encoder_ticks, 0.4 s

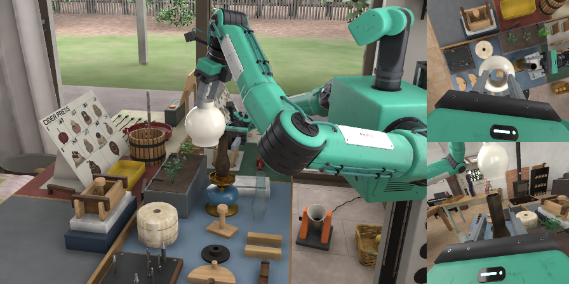R joints 26 66 -37 130 -47 18 -64, 489 -145 1024, 39 92 -2, 92 -39 0, 54. L joints 104 21 -65 95 95 -102 -145, 562 13 1221, 25 -22 -94, -66 -75 0, 46. Torso joints 579. Base. Camera 671 1086 1532, -11 -92 -37, -99 12 1
2346,2803,1625,3528,1509,2249,1321,54,3236,2288,1305,3126,3129,885,397,46,579,0,0,2048

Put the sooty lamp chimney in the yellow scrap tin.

2393,2790,1574,3524,1472,2231,1356,50,3237,2288,1306,3126,3130,885,397,40,579,0,0,2048
